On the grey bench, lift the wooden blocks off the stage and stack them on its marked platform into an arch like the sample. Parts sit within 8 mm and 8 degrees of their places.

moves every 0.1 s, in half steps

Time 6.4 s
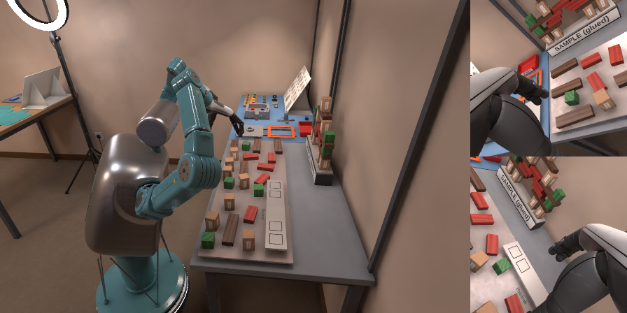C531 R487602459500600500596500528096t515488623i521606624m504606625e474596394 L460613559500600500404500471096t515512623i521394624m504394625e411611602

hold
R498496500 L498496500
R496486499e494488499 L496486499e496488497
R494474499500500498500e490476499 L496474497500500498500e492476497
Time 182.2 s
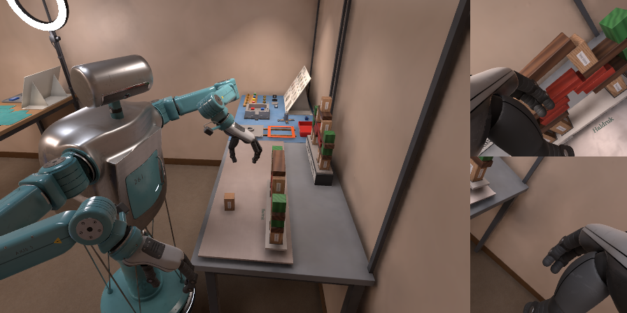C531 R462632339500600500600500492053t515513624i521581625m504581625e369598322 L506623452502600500400502506054t515487624i522419625m505419625e490584526

L428616521499496504500e506534499
L443618518500496502500e510552487
L464610511e510558487
L483596504e507554491
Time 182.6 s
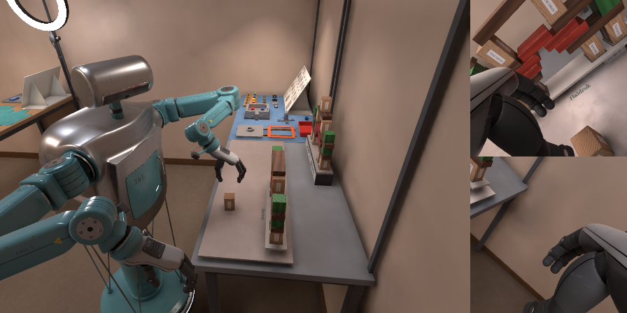C531 R462631339500600500600500492053t515513624i521581625m504581625e369599322 L491649456501600500400501503054t515487624i522419625m505419625e492593525

L494570501
L498544500
L500520500
hold
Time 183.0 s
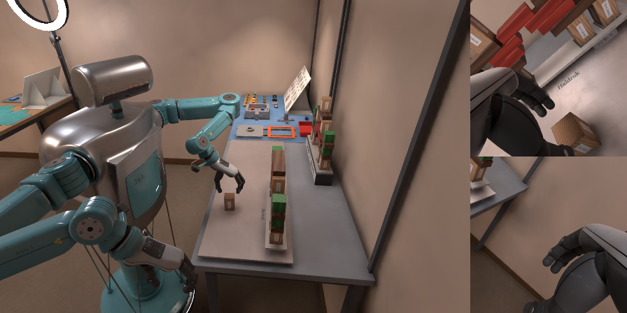C531 R462632339500600500600500492053t515513624i521581625m504581625e369599322 L490660456501600500400501503054t515487624i522419625m505419625e492600524

hold
hold
L500508500500500502500
L500518498
L500532498
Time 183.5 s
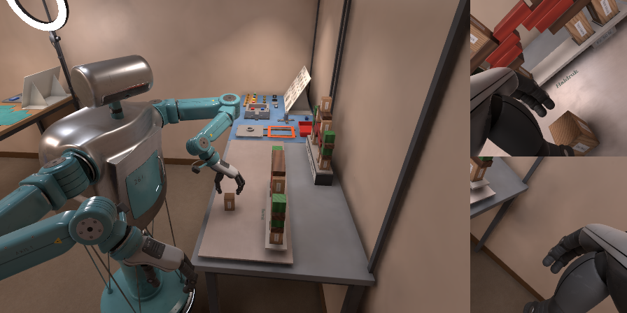C531 R462632339500600500600500492053t515513624i521581625m504581625e369599322 L490662456500600499400500503054t515487624i522419625m505419625e492601524

L500538500502502500500
L500534500
L500522500500500500500
L500510500
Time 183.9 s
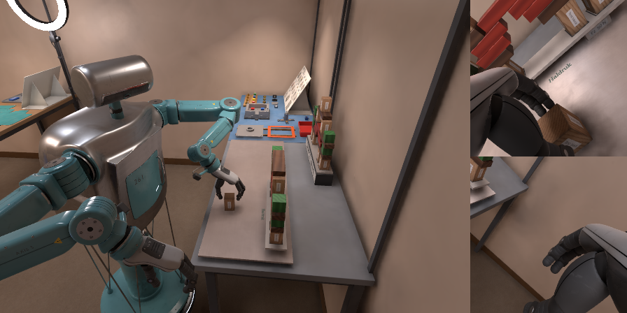C531 R462632339500600500600500492053t515513624i521581625m504581625e369599322 L491668456499600500400499503054t515487624i522419625m505419625e492605523

hold
hold
Lt500496500i500503500m500503500
Lt500490500i500509500m500508500
Lt500487500i500512500m500512500
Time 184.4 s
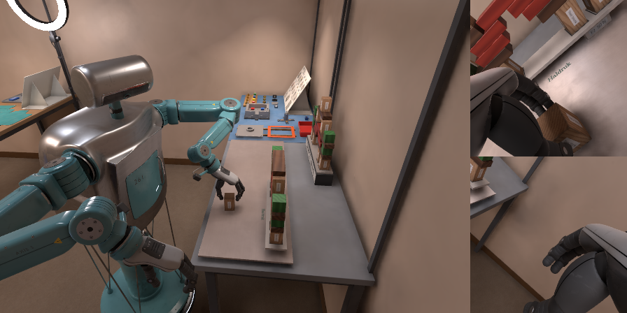C531 R462632339500600500600500492053t515513624i521581625m504581625e369599322 L491669456499600500400499503043t515482624i522424625m505424625e492605523

Lt500499500i500502500m500501500
Lt501496500i499502500m500501500
Lt501490498i499505499m500502499
L500498500t501483496i499510498m500506498
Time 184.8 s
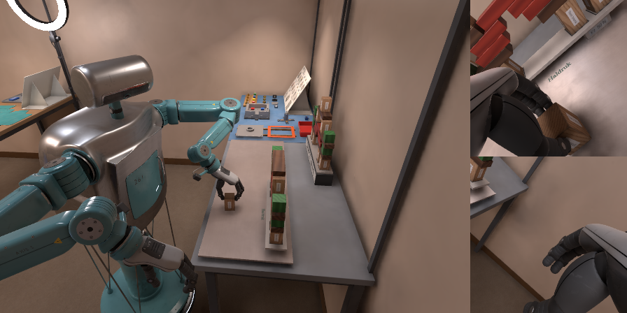C531 R462632339500600500600500492053t515513624i521581625m504581625e369599322 L491669456500600500400500503037t515478624i521427625m505426625e492605523

L500486500e500486498
L500466500i500511498m500506499e502474502
L502436498t501486497m500506499e501458508
L504408499e498446512
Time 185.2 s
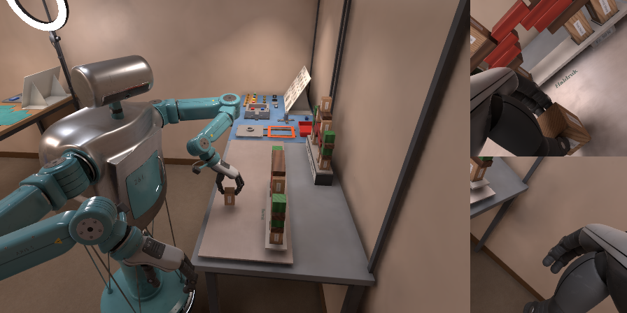C531 R462631339500600500600500492053t515513624i521581625m504581625e369599322 L491659456500600500400500503035t515477624i521427625m504427625e492600524

L513388496e496434516
L521382495500502500500e490432513
L534382491e488434512
L544384488500502500500
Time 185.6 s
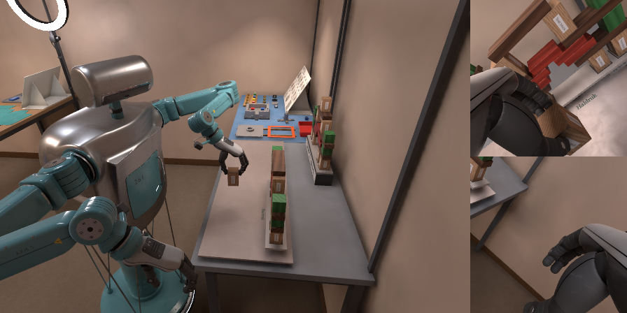C531 R462632339500600500600500492053t515513624i521581625m504581625e369599322 L496634454500600500400500504035t515478624i521428625m504427625e491586526

L555388484500504500500
L565394482500504498500
L574404477500504498500
L583410476500504500500
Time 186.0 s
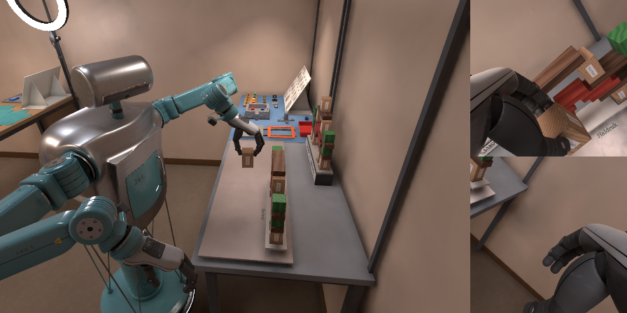C531 R462632339500600500600500492053t515513624i521581625m504581625e369599322 L511613450499600500400499507035t515478624i521428625m504427625e489578525

L589420473500506500500e494470473
L593432474500506498500e495474465
L589452475500506498500e498484461
L576472479
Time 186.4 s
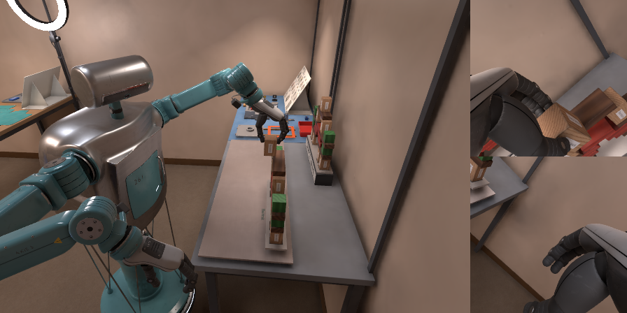C531 R462632339500600500600500492053t515513624i521581625m504581625e369599322 L529600445498600500401498511035t515478624i521428625m504427625e488572517

L553494486498502498500
L529508492
L512508498
L504504499500500498500
